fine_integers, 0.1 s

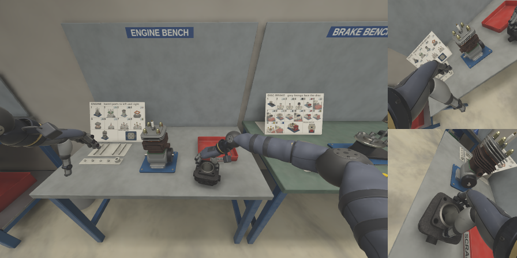R 600 -19 89, 0 1 -100, 18 98 1, 81, tips 11 -4 124, 20 91 127, 4 92 125, -13 94 122, -27 94 107. L 412 396 311, 0 0 -100, -100 0 0, 96, tips 15 12 123, 21 -106 124, 4 -106 125, -13 -107 122, -28 -104 102. Base. Head 5 33. Camera 139 5 623, 84 8 -54, 9 -100 0
60017,-1916,8914,2885,31272,163,8052,1079,-400,12421,1995,9073,12661,415,9232,12527,-1271,9402,12172,-2707,9446,10720,41211,39615,31139,-22206,22195,42,9600,1503,1196,12309,2111,-10564,12424,402,-10618,12530,-1256,-10691,12154,-2815,-10436,10223,0,0,0,908,5747

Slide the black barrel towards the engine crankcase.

58347,2977,8809,4106,31163,64,6586,1725,4205,12158,2007,7300,12671,430,8844,12609,-1273,8967,12167,-2726,9613,10712,41291,39865,31021,-22220,22208,4,9600,1503,1196,12309,2111,-10564,12424,402,-10618,12530,-1256,-10691,12154,-2816,-10436,10223,0,0,-1,908,5747
